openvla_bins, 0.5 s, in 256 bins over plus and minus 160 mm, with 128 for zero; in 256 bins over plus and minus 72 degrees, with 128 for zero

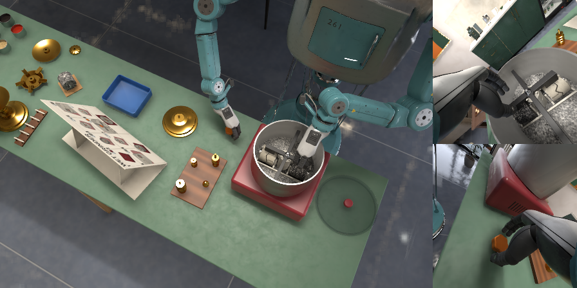R 58 -63 1481, 1 41 91, 54 77 -35, 57, tips 15 11 125, 21 82 126, 4 82 125. L 275 37 1175, 2 40 91, 46 -81 35, 36, tips 15 -21 125, 21 -72 125, 4 -73 125. Base. Camera 1360, -2 -40 -92

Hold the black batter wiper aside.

128 116 99 128 128 128 151 128 128 128 128 128 128 128 128 128 129 135 143 128 128 128 96 128 128 128 128 128 128 128 128 128 128 128 128
